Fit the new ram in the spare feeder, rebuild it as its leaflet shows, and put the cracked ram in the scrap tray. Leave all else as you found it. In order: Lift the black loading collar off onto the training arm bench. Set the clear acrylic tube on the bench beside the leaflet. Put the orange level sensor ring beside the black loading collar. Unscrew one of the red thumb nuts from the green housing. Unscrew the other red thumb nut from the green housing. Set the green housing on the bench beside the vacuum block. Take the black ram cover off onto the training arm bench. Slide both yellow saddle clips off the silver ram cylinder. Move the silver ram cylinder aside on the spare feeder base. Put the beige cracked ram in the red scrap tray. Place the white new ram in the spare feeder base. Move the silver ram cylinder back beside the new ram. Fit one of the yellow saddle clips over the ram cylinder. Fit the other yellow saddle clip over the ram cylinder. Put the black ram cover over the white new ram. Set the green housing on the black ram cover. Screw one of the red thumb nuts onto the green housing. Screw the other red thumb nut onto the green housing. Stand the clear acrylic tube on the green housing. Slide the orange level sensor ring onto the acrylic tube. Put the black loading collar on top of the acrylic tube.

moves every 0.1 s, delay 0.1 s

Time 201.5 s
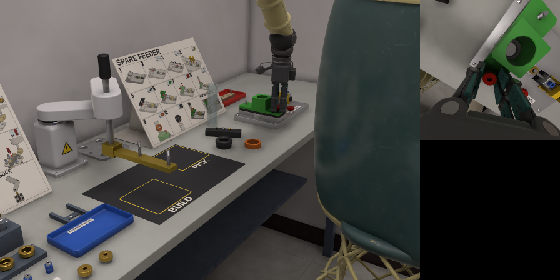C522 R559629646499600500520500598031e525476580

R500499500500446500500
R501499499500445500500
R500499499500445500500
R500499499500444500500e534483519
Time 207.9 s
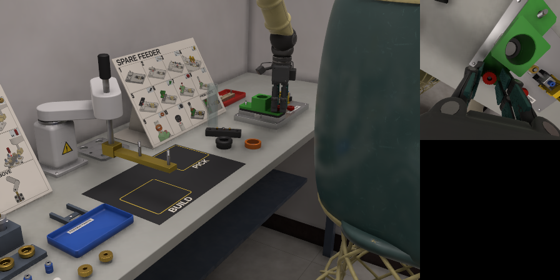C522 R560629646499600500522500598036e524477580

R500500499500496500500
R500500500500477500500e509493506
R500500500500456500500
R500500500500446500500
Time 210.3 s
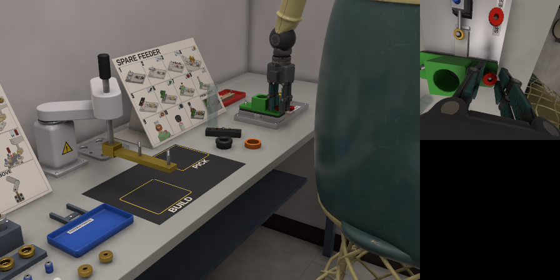C522 R559629646501600500581499442031e589459615

R500499499500445501500
R500500500500446500500
R500500500500449500500e531509514
R499500499500468500500
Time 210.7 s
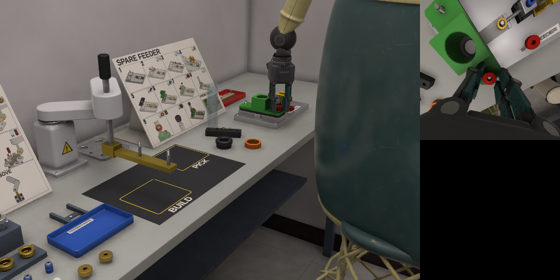C522 R559629646500600500598500521031e603462622

hold
hold
hold
R500499500500500500484
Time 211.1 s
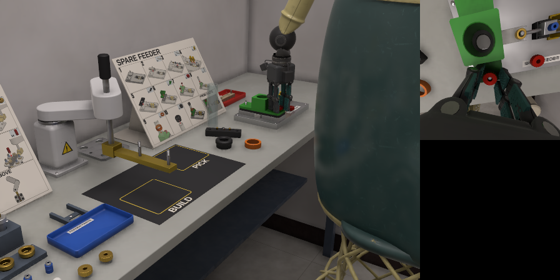C522 R559629646500600500588500548031e608463624

hold
hold
hold
R500500500500504500500
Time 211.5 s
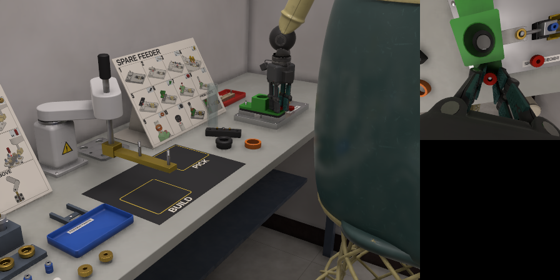C522 R559629646500600500588500548024e608463624

R500500500500523500500
R500500500500544500500
R500500500501554500500
R500500500501556500500
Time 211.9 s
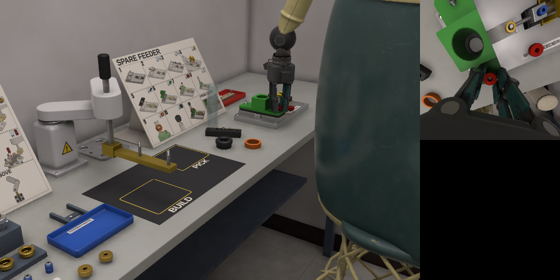C522 R559629646500600500599500516024e602462622

R500500500500556499500
R501500500500555499500
R501499500500555499500
R500499500500556499500
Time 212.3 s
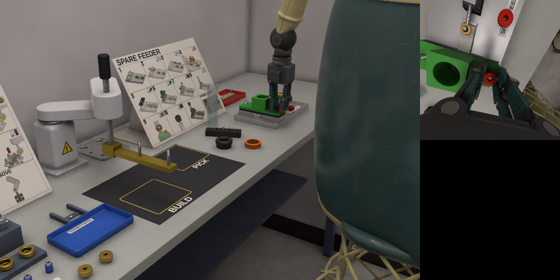C522 R559629646500600500578500437024e589459616

R500499500500556499500
R500500499500555499500
R500500499500555499500e470500485
R500499500499555499500
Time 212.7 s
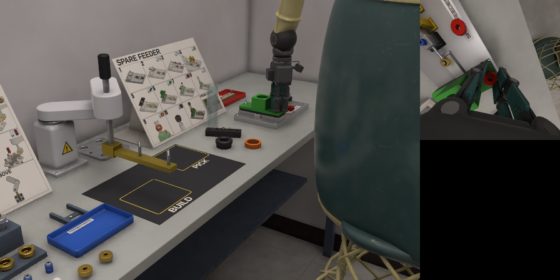C522 R559629646499600500506500400024e579458611

R500499500499555499500
R501499500500555499500
R500499500500555499500
R500499500500555499500e467505483
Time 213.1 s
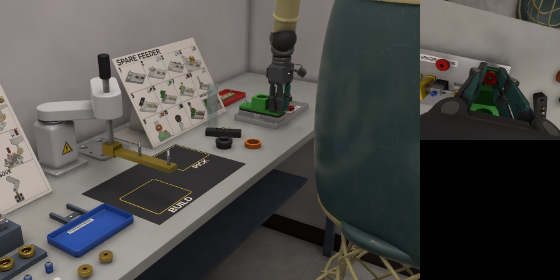C522 R559629646500600500430500429024e568459605

R500499500500555500500e465507482
R500499500500555500500
R501499500500555499500
R501499500500555499500
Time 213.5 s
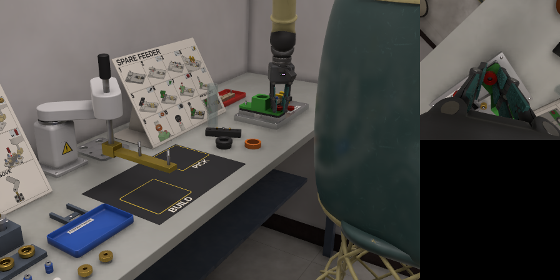C522 R559629646499600500400499504024e555461598

R501499500500555499500
R501499500500555499500
R501499500500555499500e458523475
R501499500500555499500
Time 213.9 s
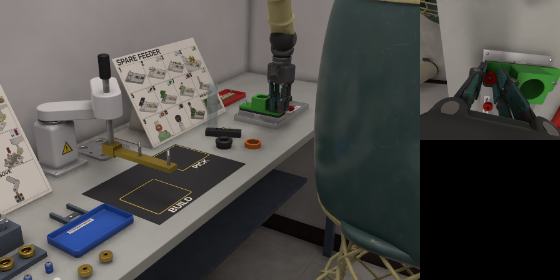C522 R559629646499600500436499577024e539467589

R501499500500555499500
R501499500499551499500e468523481
R501499500499532499500
R501499500500511499514
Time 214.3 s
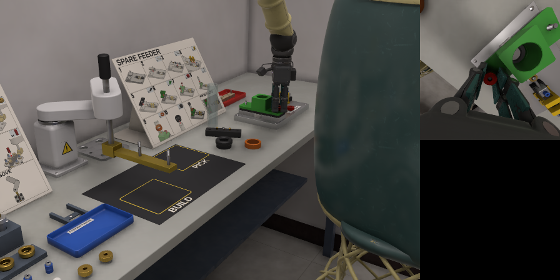C522 R559629646499600500512500599024e525477580

R501500500500501499507
hold
R500500499500500500500
R500499499500496500500
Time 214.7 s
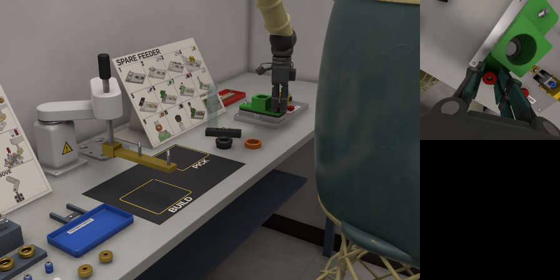C522 R559629646500600500522500598031e523479579

R501499499500477500500
R500500500500456500500e521484513
R500500500500446500500
R500499500500444500500e531480518
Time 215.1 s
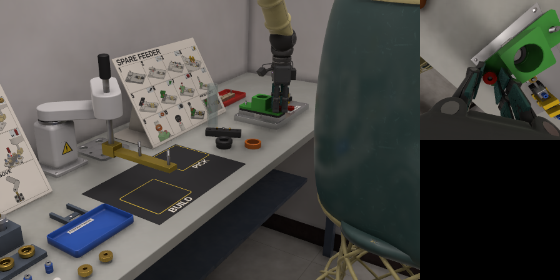C522 R559629646500600500488500599031e528475582

R500499499500445500500
R500499499500445500500
R500499500500445500500
R500500500500445500500
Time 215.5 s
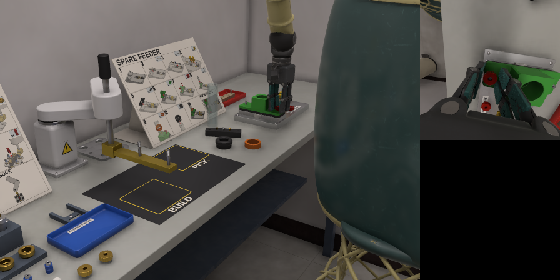C522 R559629646500600500418500558031e543466591

R500500499500445500500e533489519
R500500499500445500500
R499499500500445500500
R499499500500445500500
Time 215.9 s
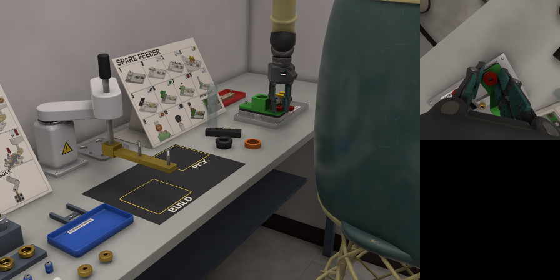C522 R559629646500600500402500478031e558460600

R500499500500445500500
R500500499500445500500
R500499500500445500500
R500500499500445500500
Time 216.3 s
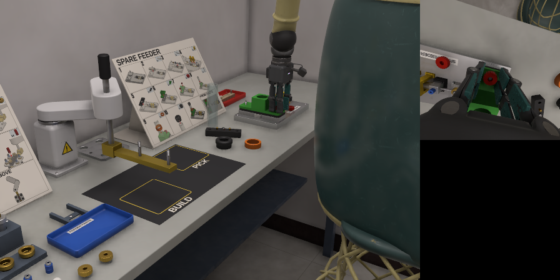C522 R559629646500600500451500413031e570458606

R500500499500445500500e520500510
R500499500500445500500
R499499500500445500500
R500500499500446500500
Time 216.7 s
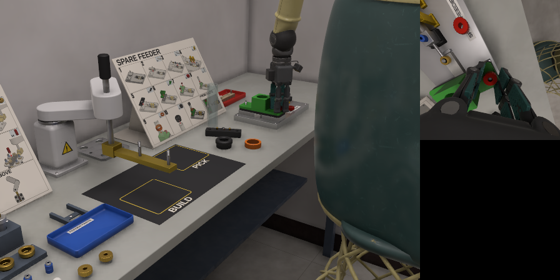C522 R559629646500600500532500405031e580458611

R500500500500446500500
R500499500500445500500
R500499500500445500500
R500500499500445500500e529506513
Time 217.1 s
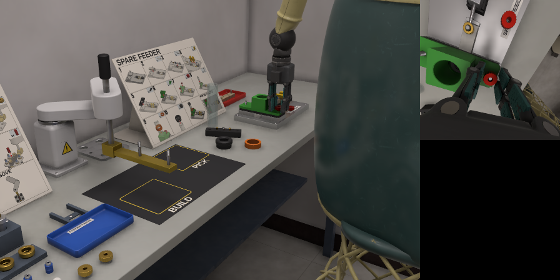C522 R559629646500600500592500460031e591459617

R500500499500445500500
R500500500500449500500
R500499500500468501500
hold
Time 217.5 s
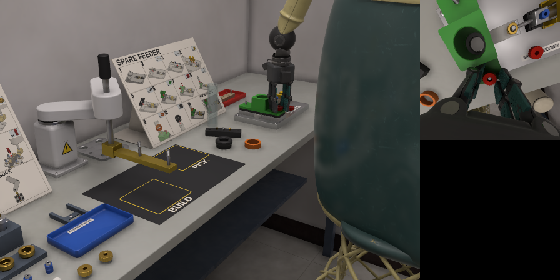C522 R559629646500600500592500539031e605463623

hold
hold
hold
R500500500500500500484
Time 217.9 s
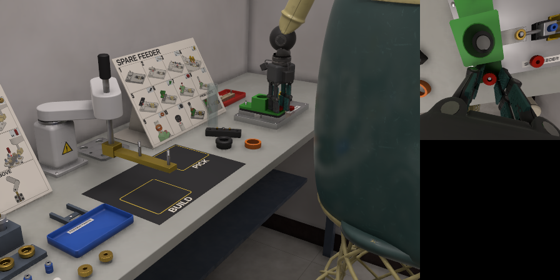C522 R559629646500600500588500548031e608464624

hold
hold
hold
R500500500500504500500
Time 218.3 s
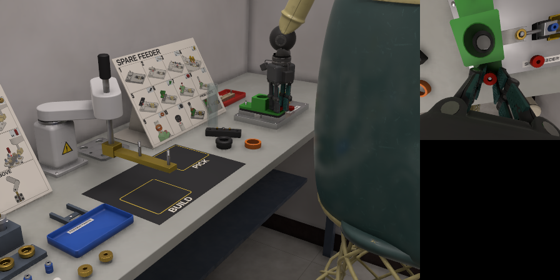C522 R559629646500600500588500548024e608464624

R500499500500523500500
R500499500500544500500
R500500500500554499500
R500500500500556499500
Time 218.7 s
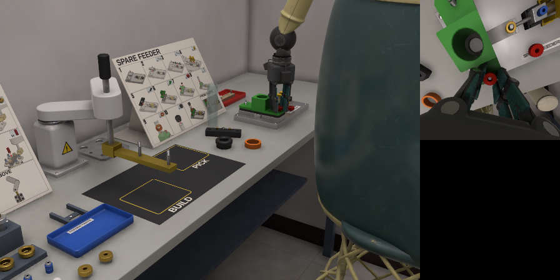C522 R559629646499600500599501516024e602462622

R500500500500556499500e462492483
R501500500500555499500
R500500500501556499500
R500500500500556498500
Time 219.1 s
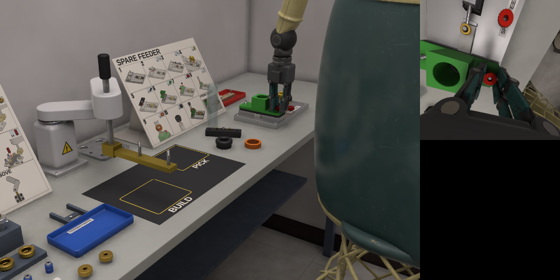C522 R559629646499600499578500437024e589459616

R500500500500555499500
R500500500500555499500
R500500500500555499500
R500500500500555499500
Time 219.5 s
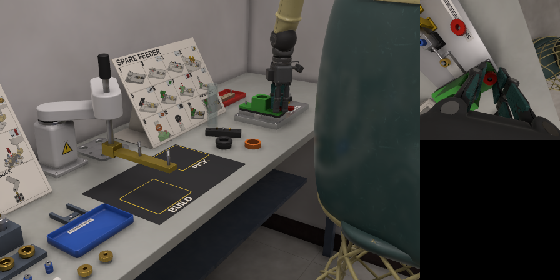C522 R559629646500600500506500400024e578458610

R500500500500555499500
R500500500500555499500e469503484
R500500500500555499500
R500500500500555500500
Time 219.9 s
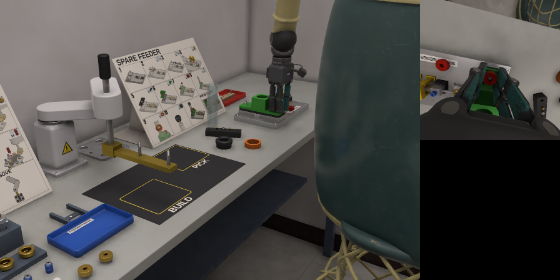C522 R559629646500600500430500429024e567459605

R500500500500555500500e465508483
R501500500500555499500
R500500500500556499500
R500500500500556499500
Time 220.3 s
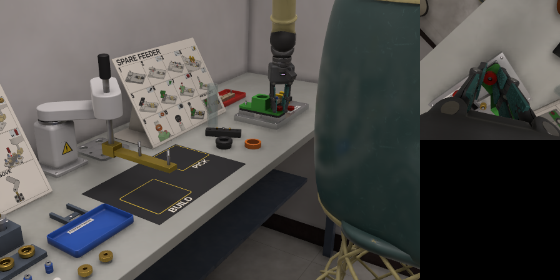C522 R559629646499600500400499503024e553462597

R501499500500556499500
R501499500500557500500
R501499500500557500500e460523477
R501499500500558499500
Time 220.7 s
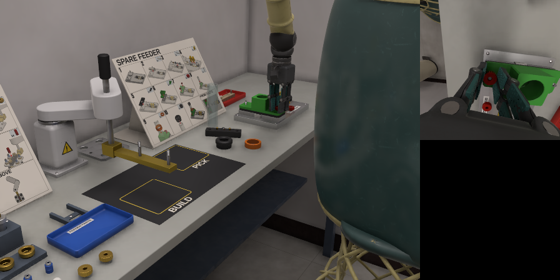C522 R559629646499600500434500575024e538468589

R500500500500558499500
R500500500500553499500
R500500500500533499500
R500500500500513500500
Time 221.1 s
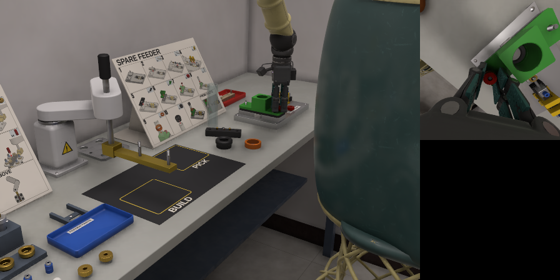C522 R559629646499600500511500599025e524477580

hold
R501500500500501500500
R501500500500500500514
R500500500500499500508e497503498
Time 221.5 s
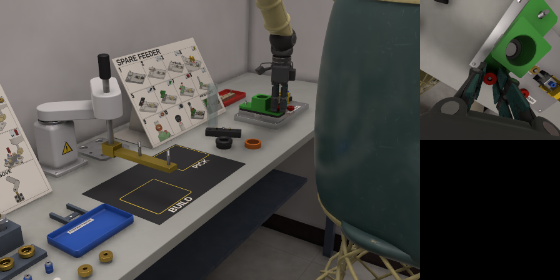C522 R559629646499600500522500597024e523478579

Re496503497
R500500499
R500498499
R501489499
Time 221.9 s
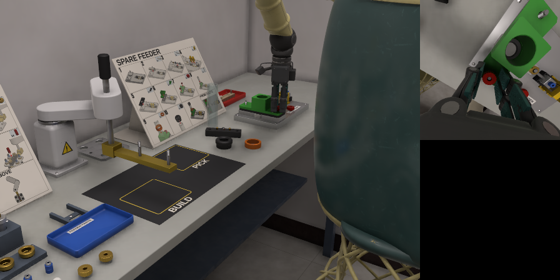C522 R559629646499600500522500598032e522479579

R501476499
R500462499500498500500
R501454500500492499500
R503460504500475499500e514474483
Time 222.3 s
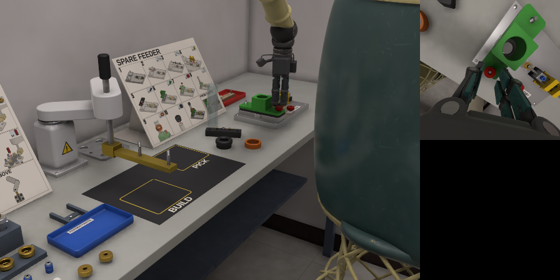C522 R559620646499600500520500598032e524474573

R505473509500458500505e525473500
R506492512500448500500
R506505512500445500500
R506510510499445500500
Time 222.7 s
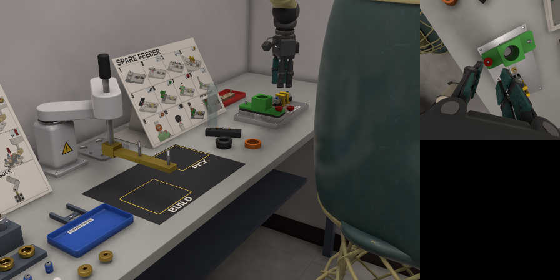C522 R561608649500600500466500594037e534462572

R506511510500445500500
R506511510500445500500e542489534
R506511509500445500500e541493532
R506512509500445500500e543495532
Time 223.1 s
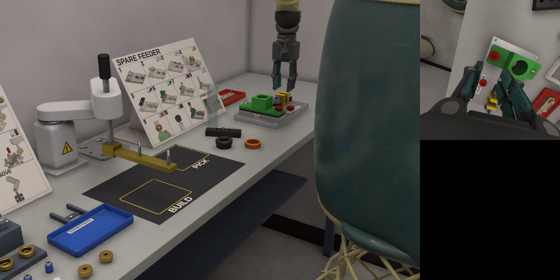C522 R564613654500600499408500538037e553455587

R506512510501445500500e543498532
R507511511501445500500e541500530
R506511510500445500500e540503529
R507512509500445500500e538505527
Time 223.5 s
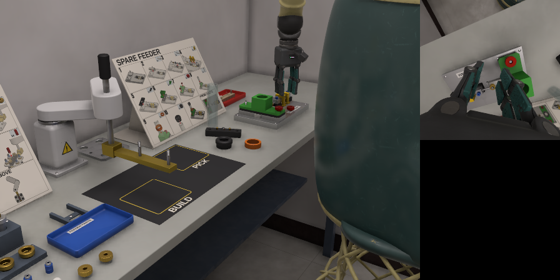C522 R566618658500600500410500457037e571454601

R507511509500445500500e536507525
R506511509500445500500e535508524
R505511509500445500500e534510523
R506511510500446500500e534512522
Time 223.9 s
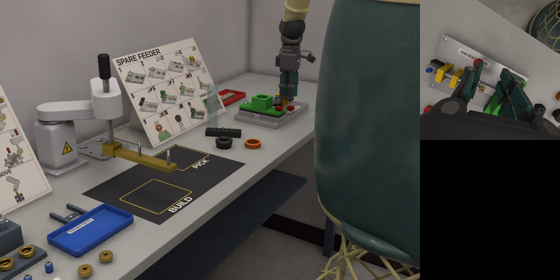C522 R569623662501600500472500404037e587457613

R505511510500446501500e535513522
R506511510500446501500e535514521
R506510509501449500500e534514519
R504508507501460500500e527512514
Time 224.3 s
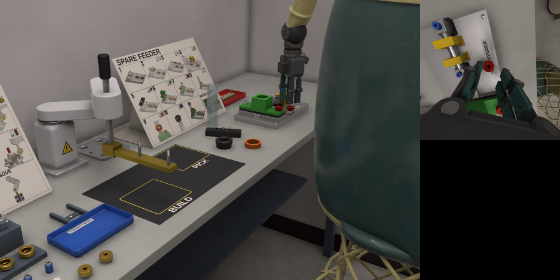C522 R572628667500600499551499414037e602463623

R503504504500473500500
R502502501500487500500
R500500499500496500500
hold
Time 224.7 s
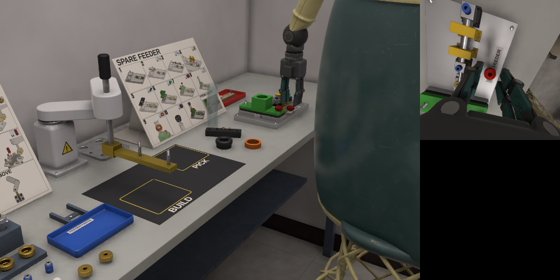C522 R573631669500600500583500444037e611467627

hold
R500506499
R501512498
R501513499
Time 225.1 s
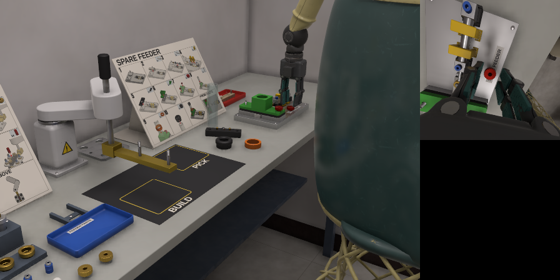C522 R573632669500600500583500445037e610468628

R500510499
R500506499
hold
hold
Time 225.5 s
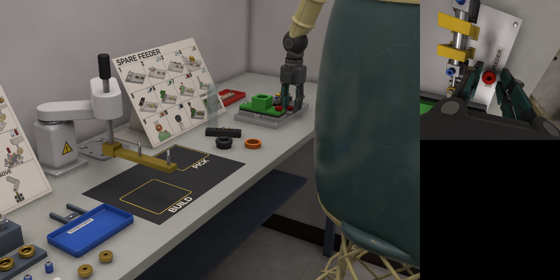C522 R573637669500600500583500445037e608471630

R500499499501500500477
hold
R500499499500500500500
hold
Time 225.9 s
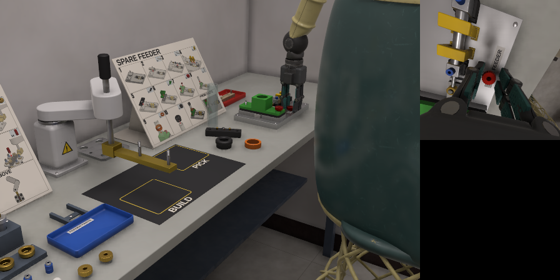C522 R574637669500600500583500445025e608470630

R499498500
R498489500
R495477499500499500500
R487465497500494500500
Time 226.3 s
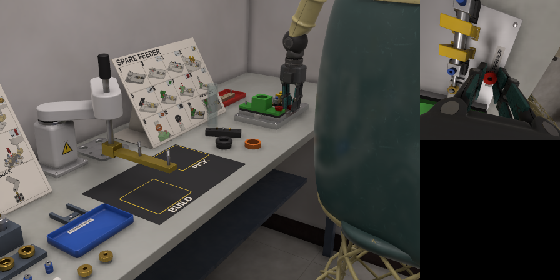C522 R573635669500600500583500445024e609469629

R476459496500488500500
R463463496500483499500
R454471496500480499500
R450475495500478500500
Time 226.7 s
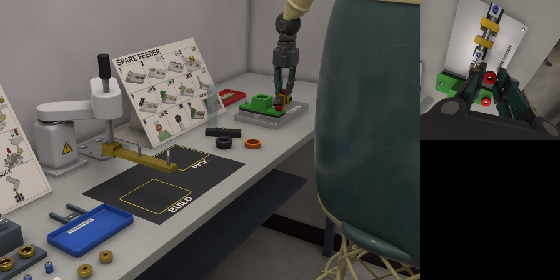C522 R563619668500600501591500459024e612461622

R451477495499478501500
R452482495499477501500
R453493495500478501500
R464517497500484501500
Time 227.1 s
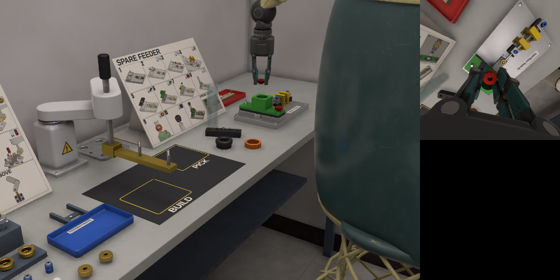C522 R542610665501600500600499491024e608462623

R478537498500491500500
R492537500500496501500
R499526501
R502512499
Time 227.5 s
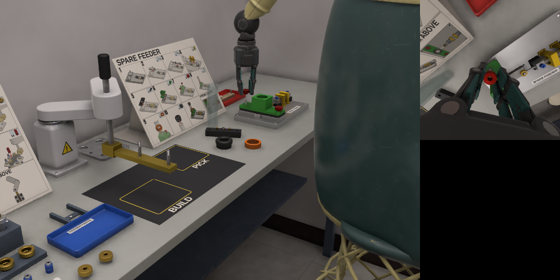C522 R531621665501600500600499508024e599470628

hold
R500500499
hold
hold
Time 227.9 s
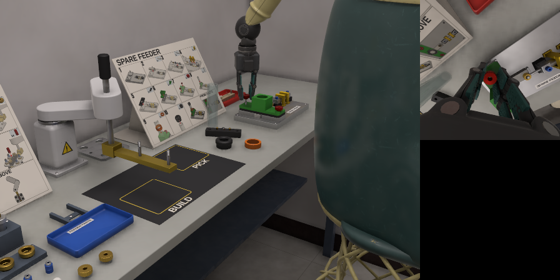C522 R532624665500600500600500508024e598472630

hold
R500501499
R501504498
R501506499
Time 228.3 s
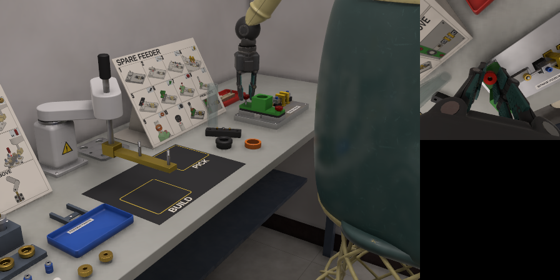C522 R532624665500600500600500508024e597472630

R500506499
R500503499
hold
hold
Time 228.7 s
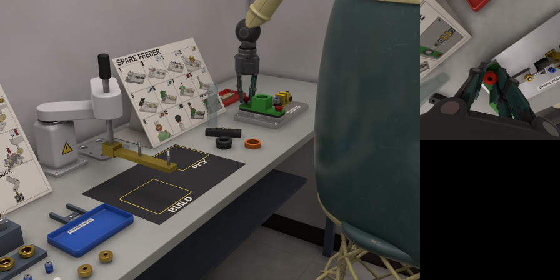C522 R532626664500600500600500508024e596473630

hold
R500502499
R500505499500504500500
R500504499500523500500
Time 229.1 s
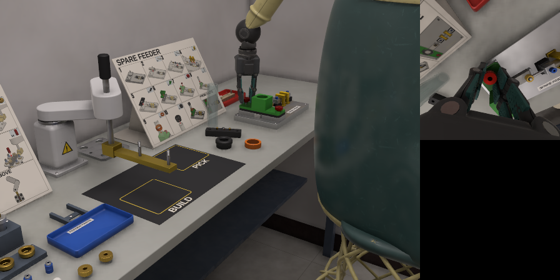C522 R532627664500600500600500508024e596473631

R501502499500544500500
R501502499500554499500e461488479
R501501499500556499500
R501501499500556499500
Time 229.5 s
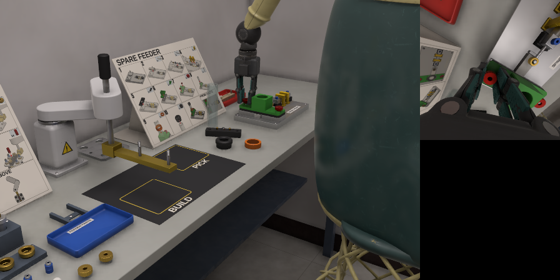C522 R532628664499600500590501456024e586470625

R501501499500556499500
R502501499500556499500
R501501499500556499500
R502501499499556499500
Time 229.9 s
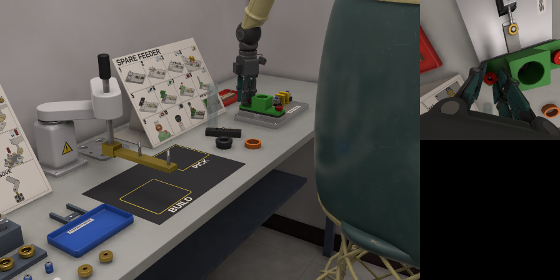C522 R532628664499600500527500404024e572467616

R501501499499556499500e463502479
R501501499499556499500
R501500499499556499500
R501500499499556499500
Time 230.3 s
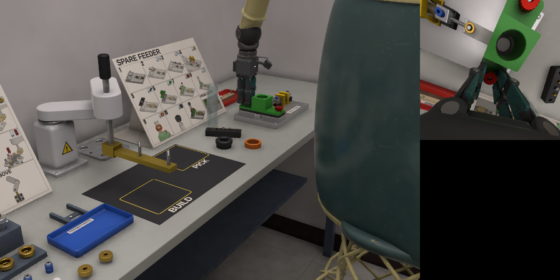C522 R532628664499600500447499415024e558467608

R501500499499556499500
R501500499500556499500
R501500499500556499500e461514474
R501500499500556499500
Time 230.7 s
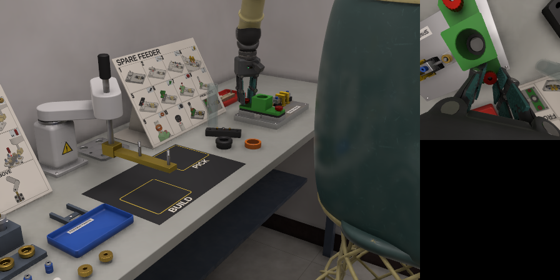C522 R532628664499600500402499482024e545470599

R501500499500557499500
R501500499500557499500
R501500499500556499500
R501500499500556499500e466524477
